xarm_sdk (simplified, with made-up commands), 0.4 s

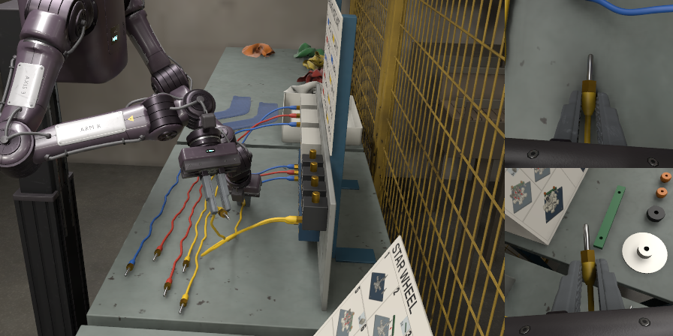R 439 -455 255, 28 -64 -71, -91 -41 0, 14. L 454 19 16, 7 54 -84, 99 -13 0, 14. Base. Camera 546 -1401 771, -4 91 -42, 100 6 2
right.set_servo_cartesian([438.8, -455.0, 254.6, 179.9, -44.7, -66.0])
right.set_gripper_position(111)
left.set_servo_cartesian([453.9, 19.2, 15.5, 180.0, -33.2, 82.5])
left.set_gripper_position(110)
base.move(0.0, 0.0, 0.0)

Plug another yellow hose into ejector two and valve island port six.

right.set_servo_cartesian([435.6, -430.8, 250.0, 179.9, -44.6, -64.7])
right.set_gripper_position(0)
left.set_servo_cartesian([455.1, 16.7, 42.1, 179.9, -33.2, 79.9])
left.set_gripper_position(0)
